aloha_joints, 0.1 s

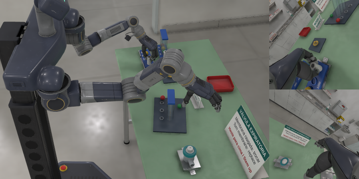R joints -11 87 32 68 -32 -108 -25, 619 -254 1226, 0 0 -100, 100 0 0, 96, tips 15 -12 123, 21 106 124, 4 106 125, -13 107 122, -28 104 102. L joints 85 46 -58 74 69 -78 -56, 444 487 875, 3 0 -100, -90 43 -2, 13, tips 16 -31 124, 24 -59 125, 6 -59 125, -10 -43 56, -22 -42 51. Torso joints 605. Base. Camera 409 -1283 2204, -2 75 -66, 100 2 0
[1.484, 0.802, -1.005, 1.298, 1.210, -1.358, -0.971, 0.14, 0.016, -0.031, 0.124, 0.024, -0.059, 0.125, 0.006, -0.059, 0.125, -0.010, -0.043, 0.056, -0.022, -0.042, 0.051, -0.192, 1.523, 0.551, 1.190, -0.553, -1.893, -0.431, 1.00, 0.015, -0.012, 0.123, 0.021, 0.106, 0.124, 0.004, 0.106, 0.125, -0.013, 0.107, 0.122, -0.028, 0.104, 0.102, 0.605, 0.000, 0.000, 0.000]

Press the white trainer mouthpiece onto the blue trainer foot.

[1.483, 0.799, -1.006, 1.289, 1.206, -1.354, -0.978, 0.00, 0.016, -0.046, 0.120, 0.023, -0.051, 0.123, 0.006, -0.053, 0.122, -0.010, -0.044, 0.056, -0.022, -0.042, 0.051, -0.193, 1.525, 0.550, 1.185, -0.554, -1.891, -0.429, 1.00, 0.015, -0.012, 0.123, 0.021, 0.106, 0.124, 0.004, 0.106, 0.125, -0.013, 0.107, 0.122, -0.028, 0.104, 0.102, 0.605, 0.000, 0.000, 0.000]
